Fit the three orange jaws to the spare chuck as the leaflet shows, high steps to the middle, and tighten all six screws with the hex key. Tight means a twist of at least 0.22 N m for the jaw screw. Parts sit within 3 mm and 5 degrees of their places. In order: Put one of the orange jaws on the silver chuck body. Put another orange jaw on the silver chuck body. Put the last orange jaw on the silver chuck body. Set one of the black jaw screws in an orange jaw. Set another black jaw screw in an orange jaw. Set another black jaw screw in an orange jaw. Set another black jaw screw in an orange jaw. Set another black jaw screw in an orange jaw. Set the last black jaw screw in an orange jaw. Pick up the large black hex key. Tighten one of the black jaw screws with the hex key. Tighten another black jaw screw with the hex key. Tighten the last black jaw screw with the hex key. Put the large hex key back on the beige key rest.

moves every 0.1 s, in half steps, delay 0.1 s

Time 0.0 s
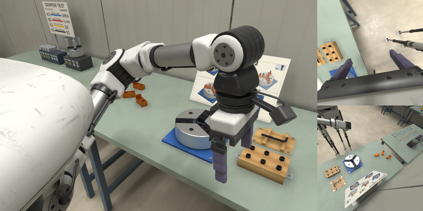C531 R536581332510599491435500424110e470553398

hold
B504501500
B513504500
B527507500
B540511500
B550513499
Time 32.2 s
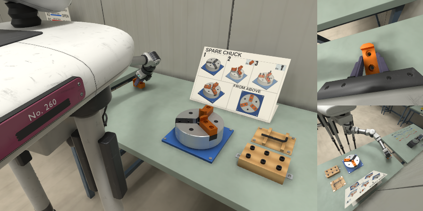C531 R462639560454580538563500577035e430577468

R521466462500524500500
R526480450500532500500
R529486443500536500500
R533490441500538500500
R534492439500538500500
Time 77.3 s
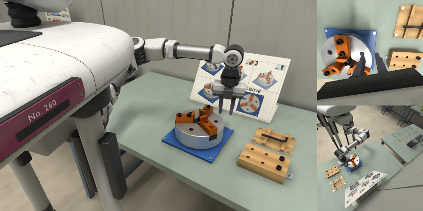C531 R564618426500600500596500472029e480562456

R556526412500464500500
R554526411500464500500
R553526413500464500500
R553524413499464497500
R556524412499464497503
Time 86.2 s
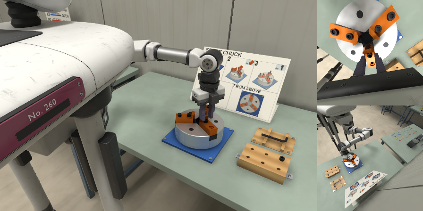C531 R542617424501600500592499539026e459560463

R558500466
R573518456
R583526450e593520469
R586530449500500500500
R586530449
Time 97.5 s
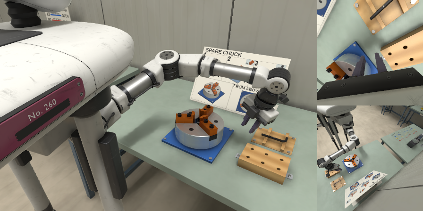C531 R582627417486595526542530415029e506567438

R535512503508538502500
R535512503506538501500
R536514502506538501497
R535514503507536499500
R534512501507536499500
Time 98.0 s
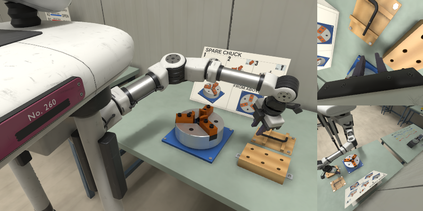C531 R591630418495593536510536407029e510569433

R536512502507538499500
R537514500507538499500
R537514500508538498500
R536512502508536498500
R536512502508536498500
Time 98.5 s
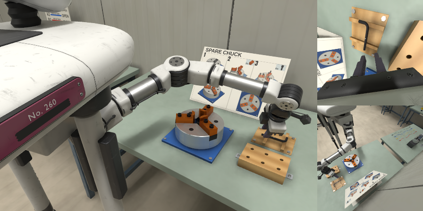C531 R600634418508591541482542411026e512570431

R537512500506538497500
R538512498506538497500
R535510499506534497500
R530510499506532497500
R523508499504526497500
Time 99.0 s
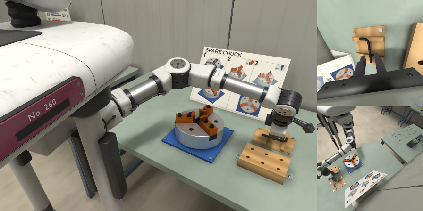C531 R609637418524588542456548424026e513572431

R515506502502516497500
R509504500501508498500
hold
hold
hold
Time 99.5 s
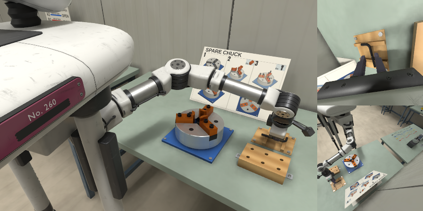C531 R612638418529587540448550431026e513573431

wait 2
R502504501
R503512504500500500495
R506522506
R508526507499500497494
R506524506
R503520506
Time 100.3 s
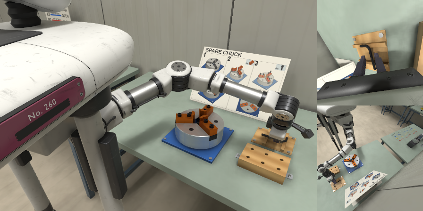C531 R614642419530586540449550430021e513576431

R504514505
R503508504
hold
hold
R500500500500500500480
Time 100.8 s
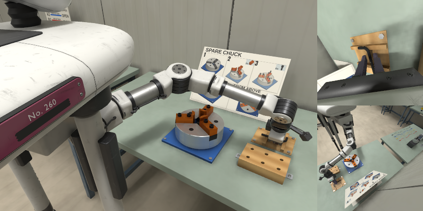C531 R614645420530586540449550430020e514577431

hold
hold
hold
hold
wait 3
R500490500
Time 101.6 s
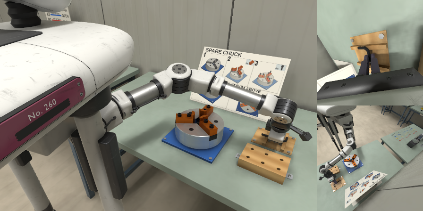C531 R614645420530586540449550430007e514577431

R500480500499498502500
R494466499496498503500
R482458499491498504500
R463460497483496509500
R446468498475492516500
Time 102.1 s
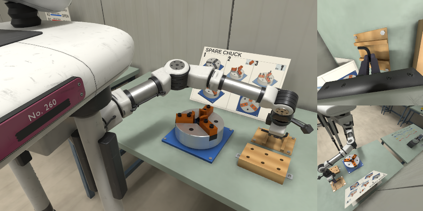C531 R612638420528589536449546427007e512574432

R437474497470490517500
R433476497465490517500
R431476496465490517500
R431476496465490517500
R432476494463492516500
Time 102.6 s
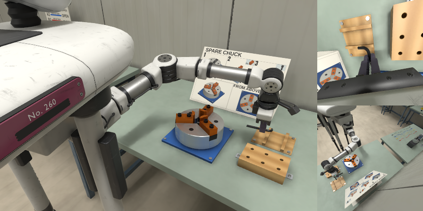C531 R593630419510599508451512413007e501572445

R432474494463492516500
R434474495463490516500
R434474495463490514500
R434472495463490514500
R432470494463490514500
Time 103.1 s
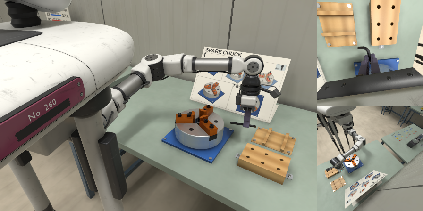C531 R575623418499597476459477412007e488575455

R435472494462490511500
R434472495462492511500
R436470496462492511500
R437470494462490511500
R437474494461490508500
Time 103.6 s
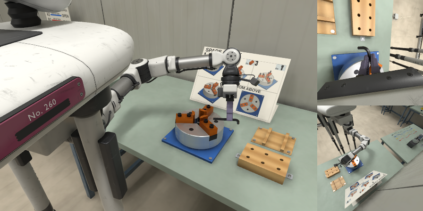C531 R558615417494583445470445422007e473583464

R436478496461490508500
R436482496461490508500
R437490497462492506500
R444494498465492506500
R453496499470494504500
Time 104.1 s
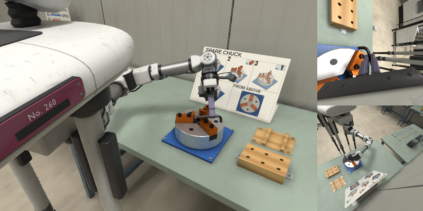C531 R542611416496560420480421442007e456597468

R466500499478496502500
R479502500486496501500
R491502500
hold
hold
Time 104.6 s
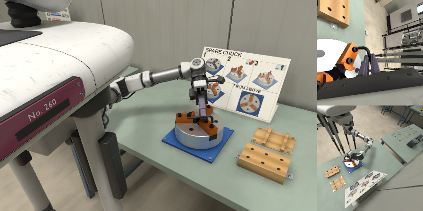C531 R537611416498550413482415451007e449603468

R500500500
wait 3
R499504502499502502500
R499508502
R500510500
R500510500
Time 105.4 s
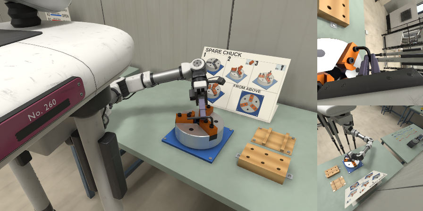C531 R537612416496550413482414452007e450604468

R499510502
R499508502
R496504503
R496504503500500500500
R496502500501500503500
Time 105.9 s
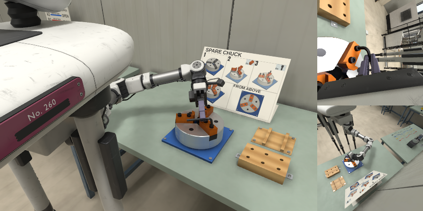C531 R536614416497549413482414452007e449605468

R496500495502498505500
R497498496501492510500
R498498499499490513500
R501498503501508514500
R502500505502524513500
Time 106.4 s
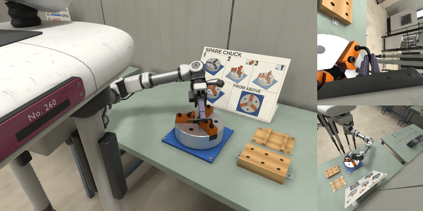C531 R537613416495549413489413451007e450603468

R501502503502514508500
R501504498501494503500
hold
R498500499500496500500
hold
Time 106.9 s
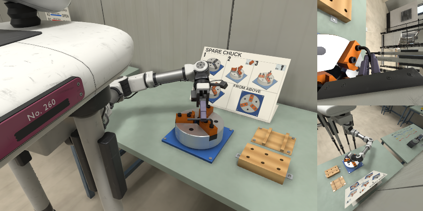C531 R537614416491550414491413451007e452602468

R500500500
R500500500500500500513
hold
hold
hold
hold
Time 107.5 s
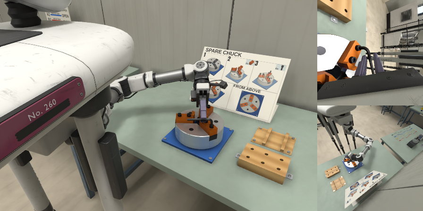C531 R537614416492550414491413451020e452602468

R500500500504500500500
R502502501512500500500
R502500501524500498500
R503500499531500497503
R504500500537500495500
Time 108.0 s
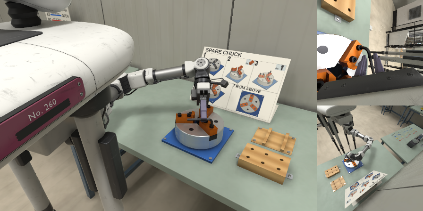C531 R537614416492563422490422438020e453595469

R505500503537498495505
R503498502539498496500
R503500502539500496505
R503502502539500496500
R502504501539498496508
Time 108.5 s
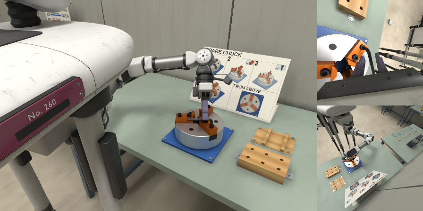C531 R538614417495586449488449415030e454580468

R503504499539498496500
R503504499539500496509
R503506499539500496500
R503506499539498496507
R501504498535498499500
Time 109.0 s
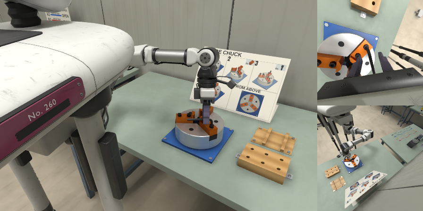C531 R539616416499598482488482402054e457565465

R500502500530500499500
R502502501522500498500
R502502501513500498511
R500502500506500501500
R497500501502500501500
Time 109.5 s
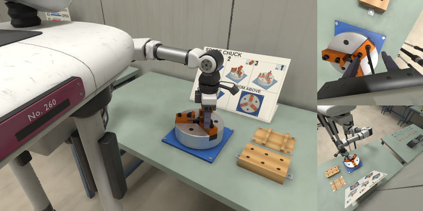C531 R539616416500600499488499401065e460558462

R491500509
R484500521
R481500535
R484500546
R497500558
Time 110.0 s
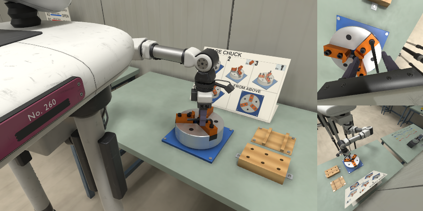C531 R536616422500600500488500401065e456558463

R515500563
R541500557
R563500544
R575500517
R576502487
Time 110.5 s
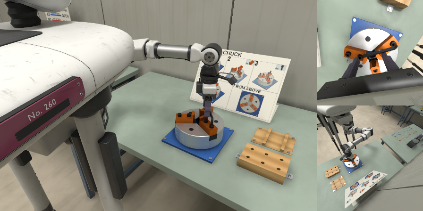C531 R545616435499600499488499401065e457561464

R562500454
R541500434
R511500423
R480500425
R451500441
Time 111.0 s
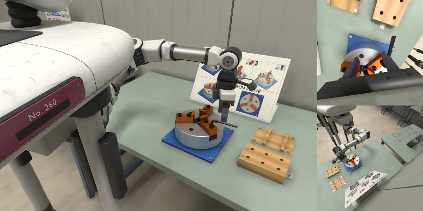C531 R554616419499600500488500401065e472559459

R431500464
R424500497
R426500525
R445500554
R470500570
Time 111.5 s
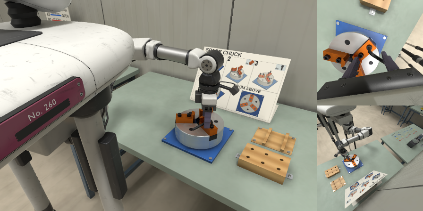C531 R537616420500600500488500401065e456558463

R503500577
R532502570
R557502550
R573500525
R576500492
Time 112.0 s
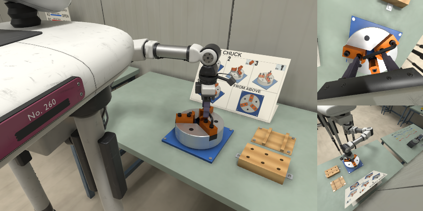C531 R546616435499600499488499401065e460561463

R568500469
R541500472
R516500488
hold
hold
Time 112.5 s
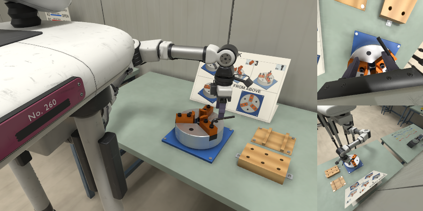C531 R556616431499600500488500401065e470561460

R503500465
R506500432e526500490
R484500422
R458500435
R435498461
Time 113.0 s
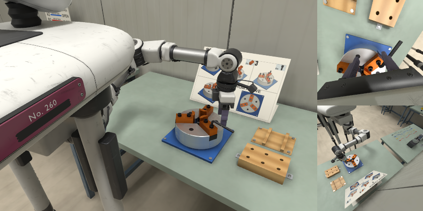C531 R552617417500600500488500401065e471560459

R423500487
R427500521
R440500547
R465500567
R494500577
